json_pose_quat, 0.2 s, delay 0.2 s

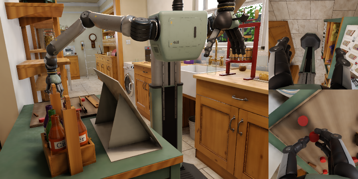R -206 -747 909, 1 -1 -100, 33 95 0, 24, tips 0 -19 144, 23 12 147, 0 23 149, -23 12 147. L 483 -41 1176, 0 0 -100, 0 -100 0, 126, tips 0 76 145, 23 -74 147, 0 -74 147, -23 -74 147. Base. Camera 1136 -601 1227, -93 27 -23, 29 96 -5
{"right": {"position": [-0.206, -0.747, 0.909], "rotation": [0.005, 0.166, 0.986, -0.003], "gripper": 0.024, "thumb": [0.000, -0.019, 0.144], "index": [0.023, 0.012, 0.147], "middle": [0.000, 0.023, 0.149], "ring": [-0.023, 0.012, 0.147]}, "left": {"position": [0.483, -0.041, 1.176], "rotation": [0.001, -1.000, 0.000, 0.001], "gripper": 0.126, "thumb": [0.000, 0.076, 0.145], "index": [0.023, -0.074, 0.147], "middle": [0.000, -0.074, 0.147], "ring": [-0.023, -0.074, 0.147]}, "base": [0.000, 0.000, 0.000]}

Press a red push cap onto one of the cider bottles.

{"right": {"position": [-0.206, -0.748, 0.911], "gripper": 0.009, "thumb": [0.000, -0.008, 0.140], "middle": [0.000, 0.008, 0.145], "ring": [-0.023, 0.011, 0.147]}, "left": {"position": [0.483, -0.042, 1.176]}}
